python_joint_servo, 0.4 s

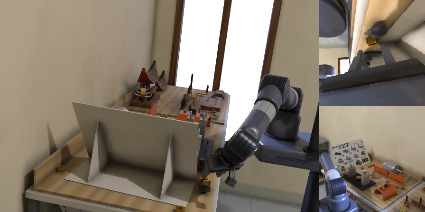R joints -73 78 26 -30 102 -50, 335 521 72, 35 -54 -76, 84 54 0, 46. Torso joints 473. Base. Camera 321 1685 634, 18 -94 -28, -97 -21 9
arm.servo_j([-1.272, 1.360, 0.454, -0.530, 1.789, -0.866])
arm.gripper.move(0.046)
torso.move(0.473)
base.move(0.000, 0.000, 0.000)

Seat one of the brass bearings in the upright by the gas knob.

arm.servo_j([-1.247, 1.351, 0.564, -0.537, 1.686, -0.843])
